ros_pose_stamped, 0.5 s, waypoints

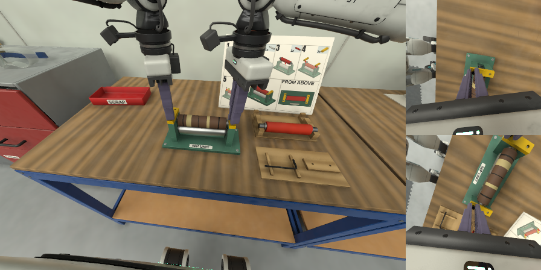R 468 -51 129, 0 0 -100, 96 29 0, 9. L 470 140 127, -1 1 -100, 96 29 0, 9. Base. Head 6 46. Camera 150 8 376, 69 7 -72, 10 -100 0
right_pose: {position: {x: 0.4678, y: -0.0511, z: 0.1290}, orientation: {x: 0.597, y: 0.803, z: 0.001, w: 0.000}}
right_gripper: {position: 0.0090}
left_pose: {position: {x: 0.4698, y: 0.1397, z: 0.1274}, orientation: {x: -0.594, y: -0.804, z: -0.001, w: 0.005}}
left_gripper: {position: 0.0090}
base: {forward: 0.0000, left: 0.0000, turn_left: 0.000}
head: {pan: 0.098, tilt: 0.798}

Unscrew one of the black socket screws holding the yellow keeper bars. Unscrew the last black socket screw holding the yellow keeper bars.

right_pose: {position: {x: 0.4677, y: -0.0510, z: 0.1289}, orientation: {x: 0.597, y: 0.802, z: 0.001, w: 0.000}}
right_gripper: {position: 0.0477}
left_pose: {position: {x: 0.4699, y: 0.1387, z: 0.1286}, orientation: {x: -0.596, y: -0.803, z: 0.000, w: 0.003}}
left_gripper: {position: 0.0490}
